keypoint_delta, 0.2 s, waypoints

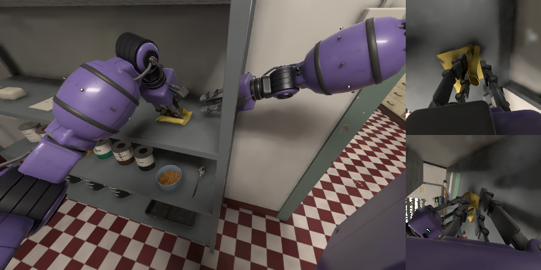R 16 250 508, -83 41 39, 40 91 -10, 19. L -106 277 498, 14 84 52, 23 -54 81, 35. Camera 1231, 0 62 78, 100 0 0

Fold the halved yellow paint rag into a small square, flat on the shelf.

R500500500 L502497506503493510497507486
